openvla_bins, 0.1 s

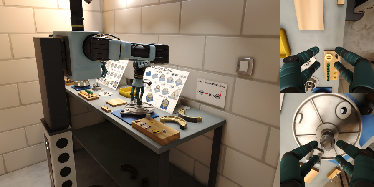R -21 30 1364, -8 95 31, -34 27 -90, 37, tips 18 -26 131, 19 27 132, -19 26 131, -19 -26 131. L -301 -127 1555, -1 96 29, -81 16 -57, 32, tips 19 24 131, 19 -24 131, -19 -24 131, -19 23 131. Base. Camera 527, 0 -96 -29

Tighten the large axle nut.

128 128 128 128 128 128 85 128 128 128 128 128 128 128 128 128 128 128 128 128 128 128 128 128 128 72 128 128 128 128 128 128 128 128 128 128 128 128 128 128 128
